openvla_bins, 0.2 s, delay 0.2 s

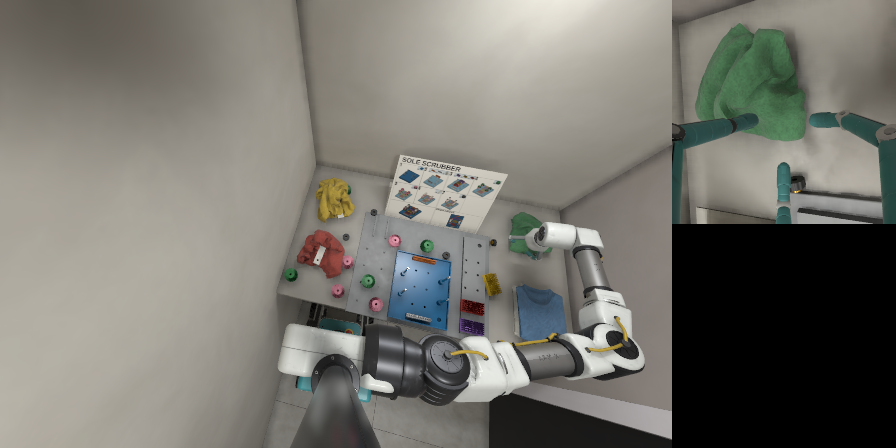R 778 81 1101, 33 16 93, -69 71 12, 62, tips 0 -38 199, 32 19 200, -33 19 200. Base. Camera 1921, -1 -40 -91

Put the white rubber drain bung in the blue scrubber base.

132 129 141 128 128 128 91 128 128 128 128 128 128 128 128 128 128 128 128
